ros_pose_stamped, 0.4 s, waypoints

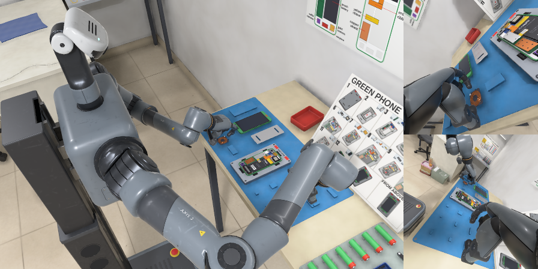R 522 -282 111, -1 1 -100, 15 99 0, 23, tips 17 19 108, 26 74 109, 6 44 75, -13 40 66. L 451 124 20, 0 24 -97, -98 -21 -5, 24, tips 17 -18 108, 27 -75 110, 6 -44 75, -13 -40 67. Base. Camera 71 -788 981, 23 69 -69, 91 -41 -11
right_pose: {position: {x: 0.5216, y: -0.2824, z: 0.1107}, orientation: {x: -0.073, y: -0.997, z: -0.002, w: 0.006}}
right_gripper: {position: 0.0233}
right_thumb: {thumb_x: 0.0169, thumb_y: 0.0189, thumb_z: 0.1077}
right_index: {index_x: 0.0264, index_y: 0.0737, index_z: 0.1087}
right_middle: {middle_x: 0.0056, middle_y: 0.0436, middle_z: 0.0747}
right_ring: {ring_x: -0.0131, ring_y: 0.0401, ring_z: 0.0665}
left_pose: {position: {x: 0.4507, y: 0.1238, z: 0.0203}, orientation: {x: -0.774, y: 0.621, z: 0.077, w: 0.094}}
left_gripper: {position: 0.0243}
left_thumb: {thumb_x: 0.0169, thumb_y: -0.0183, thumb_z: 0.1078}
left_index: {index_x: 0.0265, index_y: -0.0748, index_z: 0.1096}
left_middle: {middle_x: 0.0056, middle_y: -0.0436, middle_z: 0.0747}
left_ring: {ring_x: -0.0131, ring_y: -0.0405, ring_z: 0.0669}
base: {forward: 0.0000, left: 0.0000, turn_left: 0.000}

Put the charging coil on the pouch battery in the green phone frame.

right_pose: {position: {x: 0.5215, y: -0.2824, z: 0.1108}, orientation: {x: -0.073, y: -0.997, z: -0.002, w: 0.006}}
right_gripper: {position: 0.0235}
right_thumb: {thumb_x: 0.0170, thumb_y: 0.0188, thumb_z: 0.1079}
right_middle: {middle_x: 0.0056, middle_y: 0.0437, middle_z: 0.0742}
right_ring: {ring_x: -0.0131, ring_y: 0.0401, ring_z: 0.0666}
left_pose: {position: {x: 0.4519, y: 0.1238, z: 0.0094}, orientation: {x: -0.771, y: 0.625, z: 0.076, w: 0.094}}
left_gripper: {position: 0.0241}
left_thumb: {thumb_x: 0.0169, thumb_y: -0.0188, thumb_z: 0.1079}
left_index: {index_x: 0.0263, index_y: -0.0749, index_z: 0.1095}
left_middle: {middle_x: 0.0056, middle_y: -0.0435, middle_z: 0.0743}
left_ring: {ring_x: -0.0131, ring_y: -0.0404, ring_z: 0.0670}
